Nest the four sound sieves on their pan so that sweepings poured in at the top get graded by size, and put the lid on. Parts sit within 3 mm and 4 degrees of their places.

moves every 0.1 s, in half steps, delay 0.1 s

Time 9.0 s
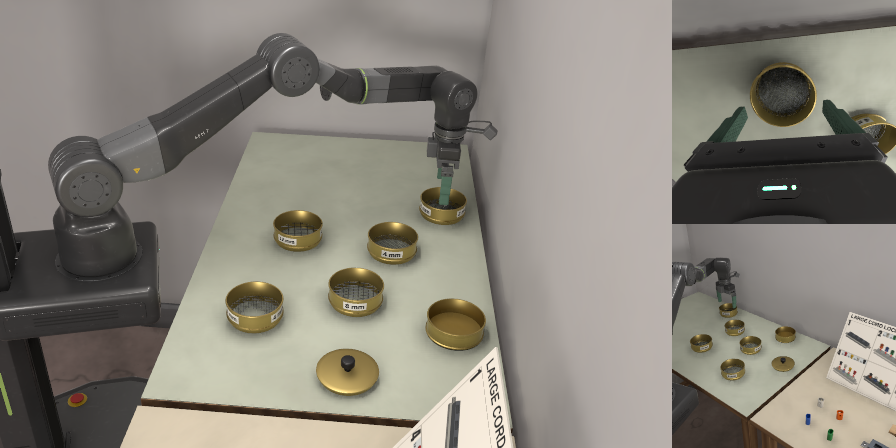C532 R572702615500600499490499401110e484621593

hold
hold
hold
R501500498
R501504498
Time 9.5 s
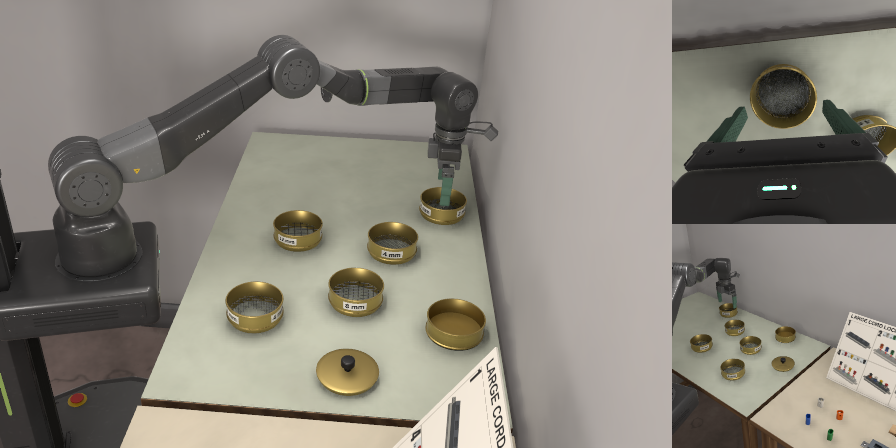C532 R572703615500600499490499401110e484622593

R502510499
R502516499
R500520500
R500522500
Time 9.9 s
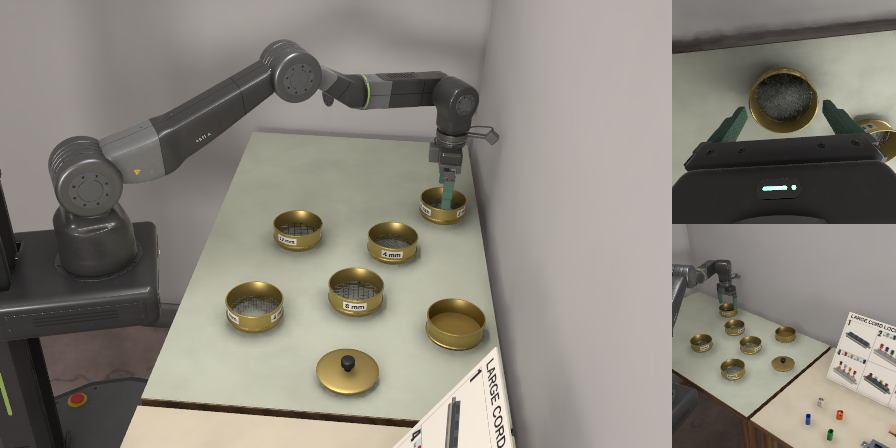C532 R573706614500600499490499401110e485624593

R500522500
R501520498
R499516498
R498512499
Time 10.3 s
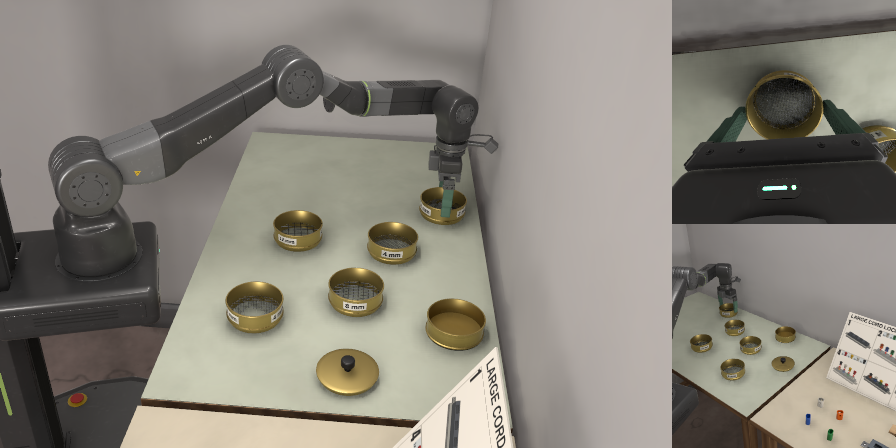C532 R573711615500600499490499401110e486627593

R498508499
hold
R499500498
hold
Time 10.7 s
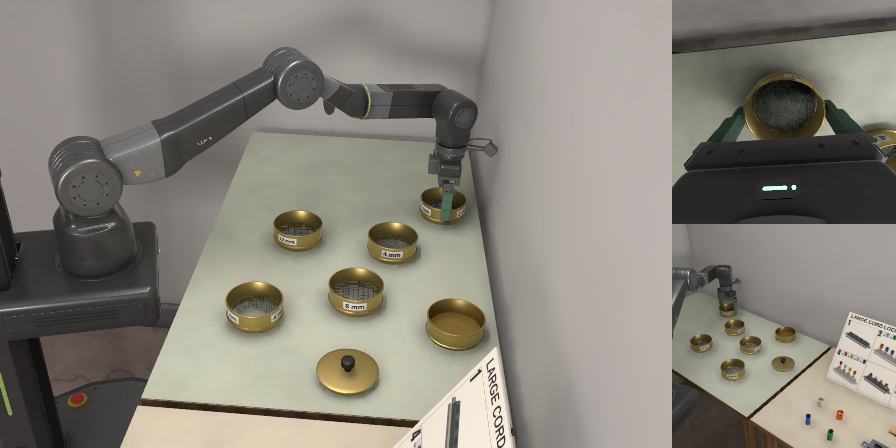C532 R573713615500600499490499401110e487628593

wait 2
R498498499500500500460
R498498499500500500460
R496498499500500500460
R497498497500500500460
R499498498500500500490
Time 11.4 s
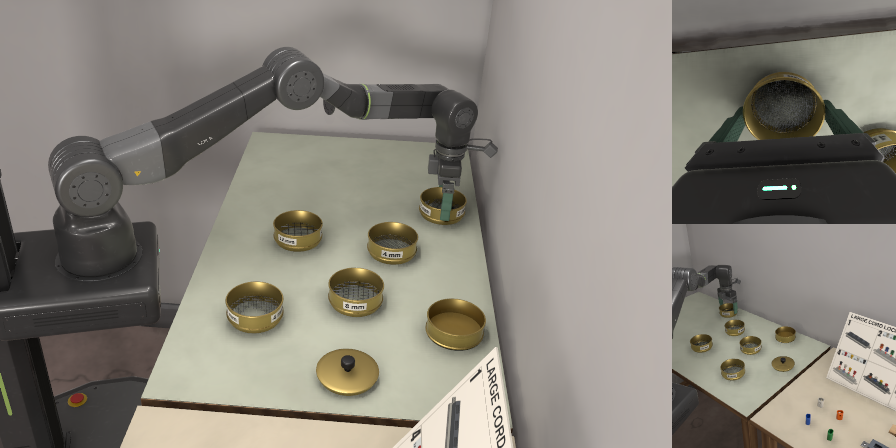C532 R573713615500600499490499401106e487628593

R499498498500500500490
R498498499501500498490
hold
hold
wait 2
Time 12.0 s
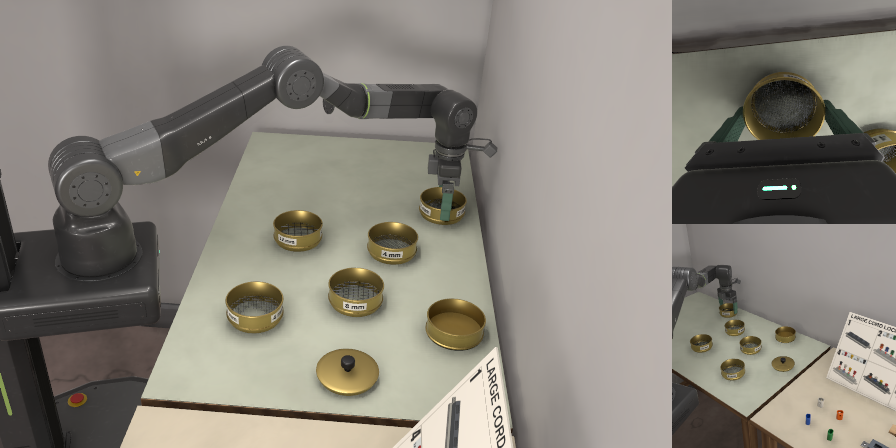C532 R573712615501600499490499401106e486628593

R498492499
R498486499
R496474499
R497466497
R497454495
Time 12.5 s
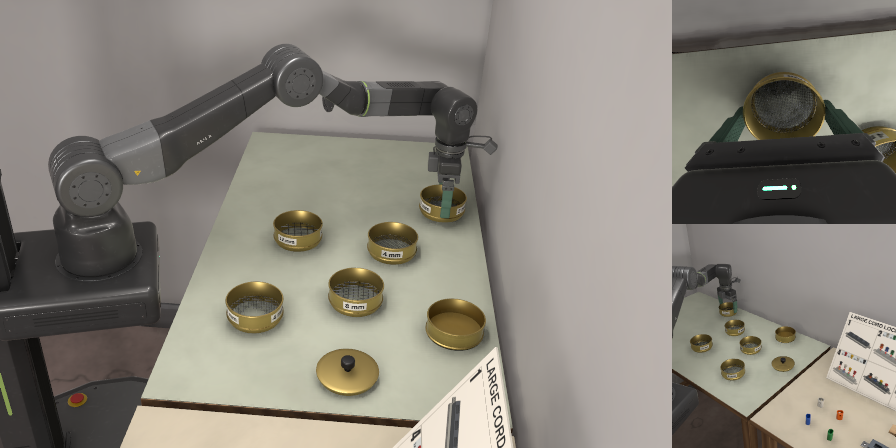C532 R573710615501600499490499401106e486626593

R496446491
R495442474
R495442453
R493458429
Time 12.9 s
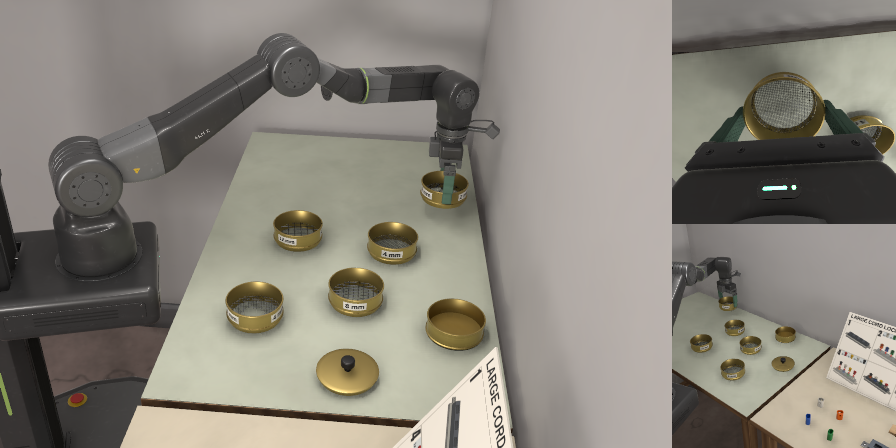C532 R573699612501600499490499401106e484620591

R490478410499500502500
R489488399
R490490397
R490492397500500500500
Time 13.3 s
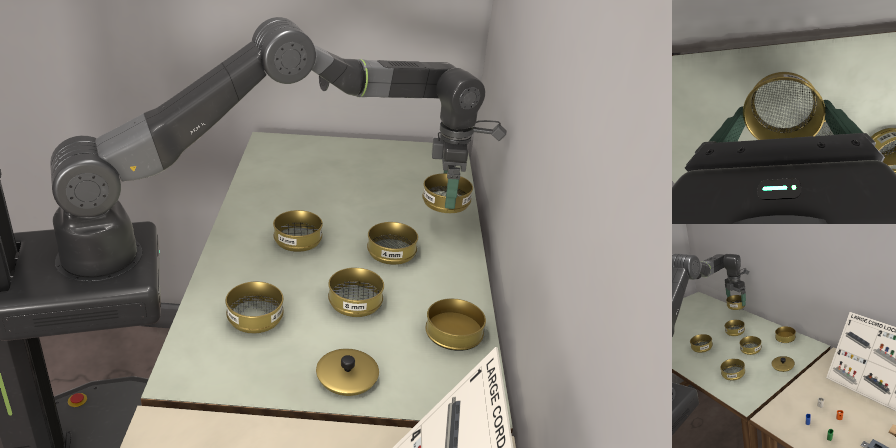C532 R571694594500600499490499401106e483609581

R491494400
R491494400
R490494397
R490494397
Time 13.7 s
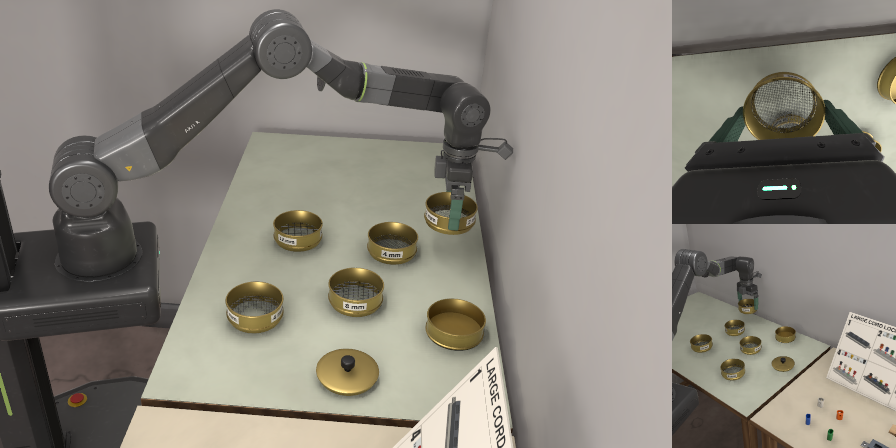C532 R570693571500600500490500400106e482603570

R491494400
R491494400
R489496399
R489496399
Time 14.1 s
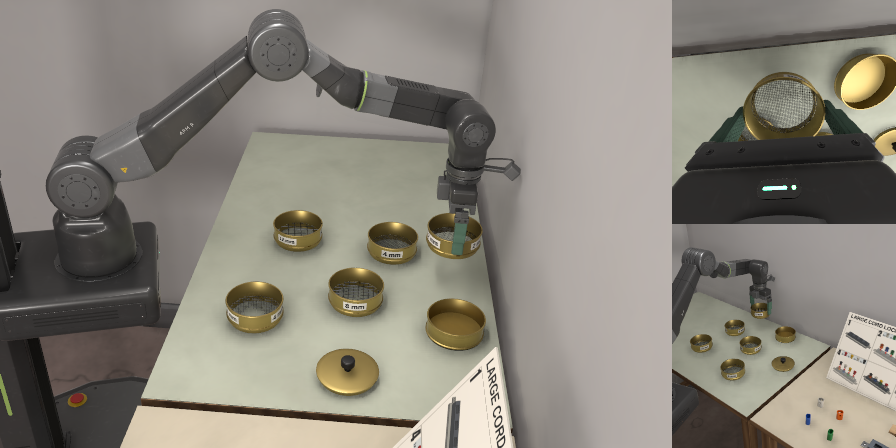C532 R568692549500600500490500400106e482600558

R490496404
R492496412
R491496421
R493500429
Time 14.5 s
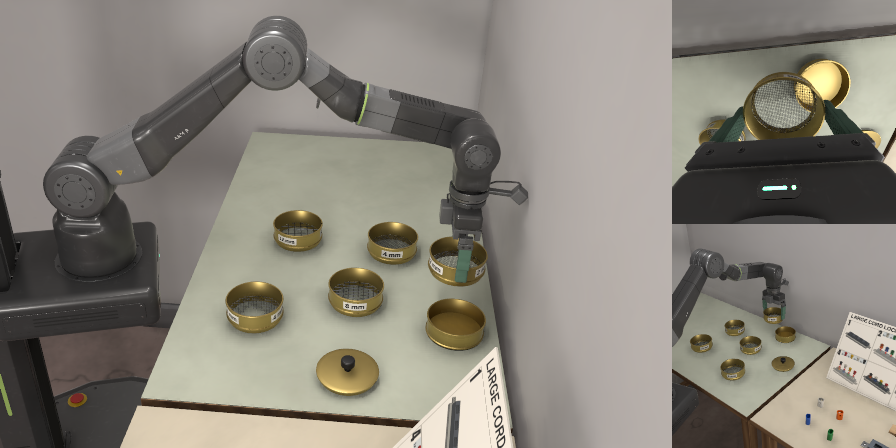C532 R566692527500600500490500400106e482600547

R495506438
R497516451
R496522463
R495524480
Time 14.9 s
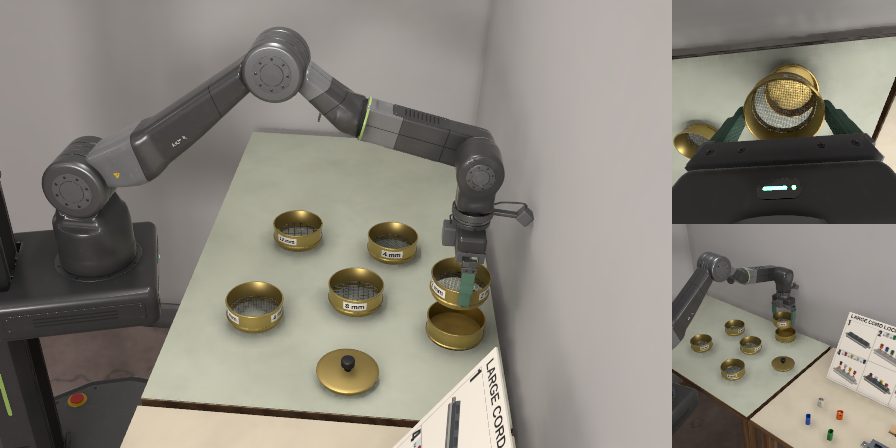C532 R566694513500600500490500401106e483602540

R496522491
R499516498
R498508501
R496502501
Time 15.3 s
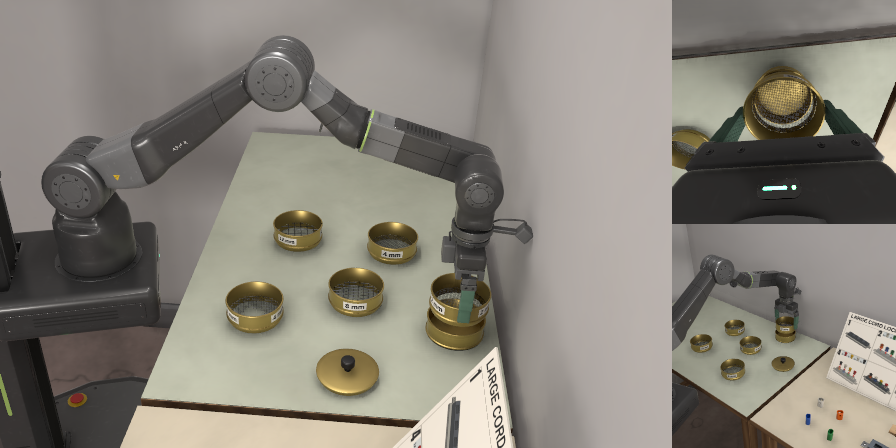C532 R565699510500600500490500400106e484605538

hold
hold
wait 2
R499496504
R498496506
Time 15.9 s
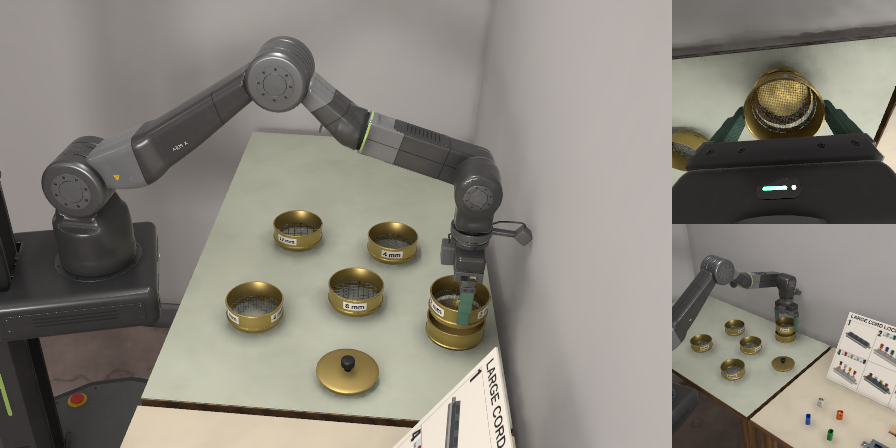C532 R565700510500600500490500401106e484605538

hold
hold
hold
R497500503
R497502503
